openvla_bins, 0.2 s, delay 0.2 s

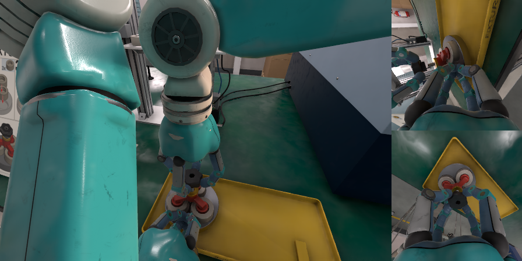R -8 79 289, 1 81 59, 94 19 -28, 31, tips 0 -21 122, 23 0 123, 0 23 123, -20 0 122. L -20 156 291, 21 -6 98, 59 80 -8, 0, tips 0 5 123, 5 0 124, 0 -5 124, -4 0 123. Base. Head 12 36. Camera 330, 0 -81 -59

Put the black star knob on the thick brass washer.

128 130 129 128 128 128 32 128 128 128 128 128 128 128 128 128 128 128 128 128 128 128 128 128 128 0 128 128 128 128 128 128 128 128 128 128 128 128 128 128 128 128 128
